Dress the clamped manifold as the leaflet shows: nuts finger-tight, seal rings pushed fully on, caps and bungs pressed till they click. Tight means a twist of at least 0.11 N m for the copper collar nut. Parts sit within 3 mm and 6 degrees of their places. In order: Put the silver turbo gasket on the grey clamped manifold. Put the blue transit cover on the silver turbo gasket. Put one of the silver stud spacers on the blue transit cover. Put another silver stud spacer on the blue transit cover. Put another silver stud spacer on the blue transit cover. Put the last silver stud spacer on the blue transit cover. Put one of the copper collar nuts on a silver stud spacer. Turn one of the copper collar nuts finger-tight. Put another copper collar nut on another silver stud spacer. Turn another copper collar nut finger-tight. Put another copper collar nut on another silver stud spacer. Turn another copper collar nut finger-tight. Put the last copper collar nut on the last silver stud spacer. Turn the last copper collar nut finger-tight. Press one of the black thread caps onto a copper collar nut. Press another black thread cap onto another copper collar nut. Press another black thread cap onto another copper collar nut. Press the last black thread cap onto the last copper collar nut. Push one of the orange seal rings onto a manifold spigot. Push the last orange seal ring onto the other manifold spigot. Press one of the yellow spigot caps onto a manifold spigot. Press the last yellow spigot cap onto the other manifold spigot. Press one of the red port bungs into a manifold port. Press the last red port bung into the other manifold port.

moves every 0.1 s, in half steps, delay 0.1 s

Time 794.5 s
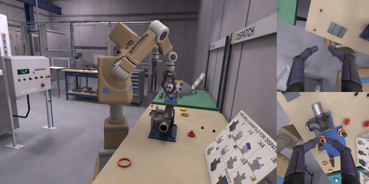C512 R554560534500600500579500439017t500483646i500517647e524468488 L540543650500600500516500401026t500522646i500479647e485469662

Ri500494500
Rt500505498i500493497
Rt500511496i500487494
Rt500515494i500481491
Ri500482491
Rt500515494i500481491
Rt500514494
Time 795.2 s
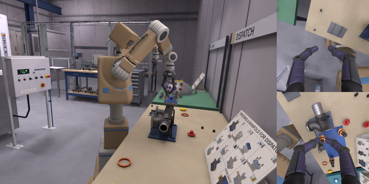C512 R554560534500600500579500439011t500485646i500513646e524468488 L540543650500600500516500401026t500522646i500479647e485469662

hold
R499498498500508500500
R497498497500548500500
R497498497500592500500
R497498497500612500500
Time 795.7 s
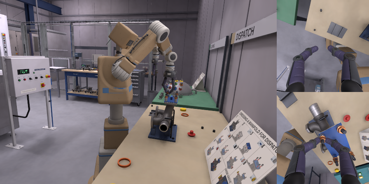C512 R554560534500600500562500422011t500485646i500513646e525469487 L540543650500600500516500401026t500522646i500479647e485469662

R497498497500616500500
R496498498500614500500
R496498498500612500500
R499498498500614500500
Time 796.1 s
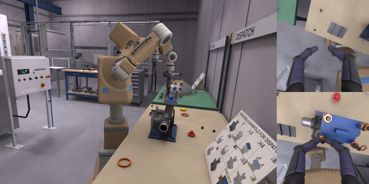C512 R553560534500600500481500402011t500485646i500513646e528472486 L540543650500600500516500401026t500522646i500479647e485469662

R499498498500616500500
R496498498500616500500e513512503
R496498498500616500500
R499498498500618500500
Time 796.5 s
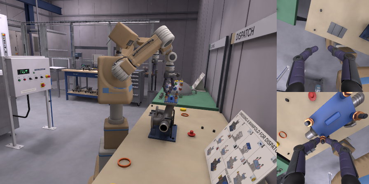C512 R553560534500600500413500450011t500485646i500513646e531475485 L540543649500600500516500401026t500522646i500479647e485469663

R499498498500614500500e508512504
R497498500500612500500e501502507
R497498500500616500500
R499498498500616500500e499500506
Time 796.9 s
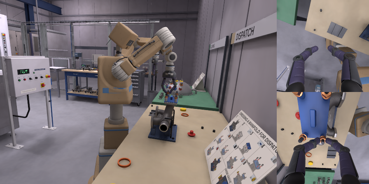C512 R553560534500600500406500534011t500486646i500514647e533477484 L540543649500600500516500401026t500522646i500479647e485469662

R499498498500614500500
R496498498500614500500e500498503
R499498498500614500500e500498503
R499498498500614500500
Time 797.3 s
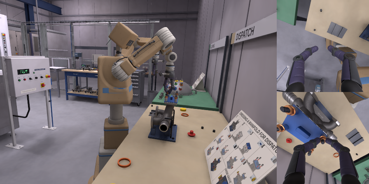C512 R553560534500600500464500593011t500486646i500514647e533477485 L540543649500600500516500401026t500522646i500479647e485469662

R499498498500616500500e500502500
R499498498500616500500
R497498497500614500500e498498501
R499498498502616499500
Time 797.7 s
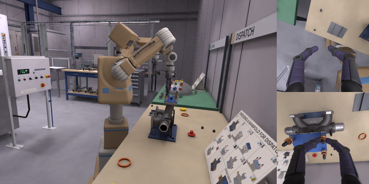C512 R553561534499600500547501588011t500486646i500513646e533478485 L540543650500600500516500401026t500522646i500479647e485469662

R497498497502610499500t500510496i500485494e506506498
R497498497500566500500t500504499i500495498
R499498498500522500500t500499500i500501500
R499498498500504500500t500497500i500503500
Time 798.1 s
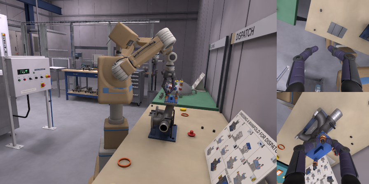C512 R554561534500600500590500544013t500485646i500514647e534478484 L540543649500600500516500401026t500522646i500479647e485469662

Rt500495500i500505500
Rt500495500i500506500
R496498498
Rt500499500
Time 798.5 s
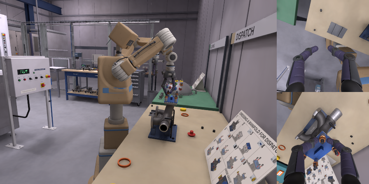C512 R554561534500600500590500543023t500479646i500519647e534478484 L540543650500600500516500401026t500522646i500479647e485469662

Ri500501500
hold
hold
R497498497500452500500
R497498497500402500500
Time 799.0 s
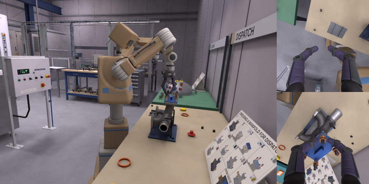C512 R554561534500600500588500547025t500479646i500521647e534478484 L540543650500600500516500401026t500522646i500479647e485469663

R497498500500384500500e488486507
R497498500500386500500
R496496498500384500500
R497496497501382502500e486484509
